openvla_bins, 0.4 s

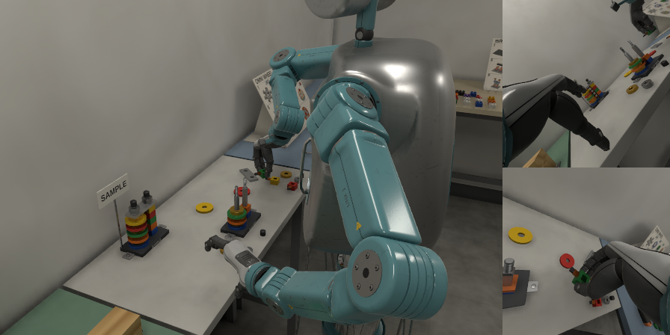R 39 10 1352, 0 90 44, -47 -39 79, 22, tips 15 28 124, 21 65 125, 4 65 125. L -56 223 978, -41 48 78, 49 83 -25, 96, tips 15 12 123, 21 -106 124, 4 -106 125. Base. Camera 710, 0 -90 -44

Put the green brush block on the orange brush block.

106 107 103 128 78 104 19 128 128 128 128 128 128 128 128 128 128 128 128 128 128 128 255 128 128 128 128 128 128 128 128 128 128 128 128
